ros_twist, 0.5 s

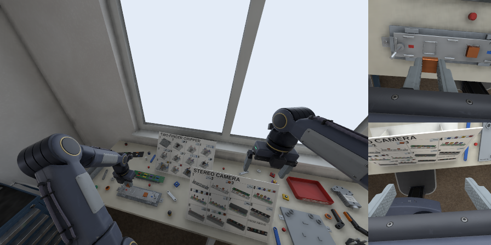R 400 -196 428, 0 0 -100, 0 -100 0, 110. L 383 446 108, 0 0 -100, -1 -100 0, 23. Base. Camera 59 22 829, 81 20 -55, 24 -97 0

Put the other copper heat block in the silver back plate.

right_twist: {linear: {x: 0.000, y: 0.000, z: 0.000}, angular: {x: 0.00, y: 0.00, z: 0.00}}
right_gripper: {position: 0.110}
left_twist: {linear: {x: 0.001, y: 0.000, z: -0.095}, angular: {x: 0.00, y: -0.01, z: 0.02}}
left_gripper: {position: 0.000}
cmd_vel: {linear: {x: 0.000, y: 0.000}, angular: {z: 0.000}}
